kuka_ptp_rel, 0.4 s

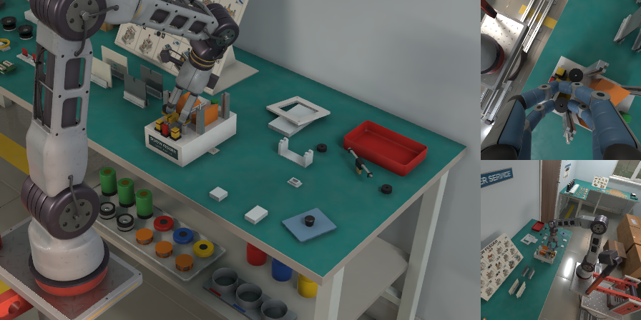R joints 9 4 115 18 75 -43, 687 17 122, -17 33 -93, 89 45 0, 0, tips 18 -7 143, 18 3 141, -18 17 146, -18 -16 146. Torso joints 156. Base. Camera -389 -1053 1100, 62 51 -59, 64 -76 2

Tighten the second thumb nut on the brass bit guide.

PTP_REL {A1 1.33, A2 -2.35, A3 2.84, A4 3.40, A5 -4.78, A6 12.24}
